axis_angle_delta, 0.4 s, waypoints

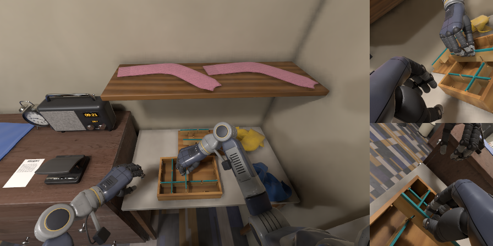R 421 -25 892, -2 14 -99, -19 97 14, 0, tips 15 41 123, 21 55 125, 3 52 125, -12 49 121, -28 51 110. L 369 152 937, 37 -29 -88, -70 54 -47, 29, tips 15 -25 124, 21 -69 125, 4 -69 125, -12 -70 122, -28 -72 109. Base. Head -3 44. Camera 114 -4 1473, 71 -4 -70, -5 -100 0

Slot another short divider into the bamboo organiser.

right position: 0.0 0.0 -0.5; thumb: -0.4 3.5 -2.0; index: -0.2 -2.6 -1.4; middle: 0.2 -1.0 -0.5; ring: 0.1 -0.5 -0.3; little: 0.0 0.0 0.0
left position: 0.0 0.0 0.0; rotation: -0.11 -0.99 0.02 0.1; gripper: 2.9; thumb: 0.0 0.0 0.0; index: 0.0 0.0 0.0; middle: 0.0 0.0 0.0; ring: 0.0 0.0 0.0; little: 0.0 0.0 0.0
base: 0.0 0.0 0.0
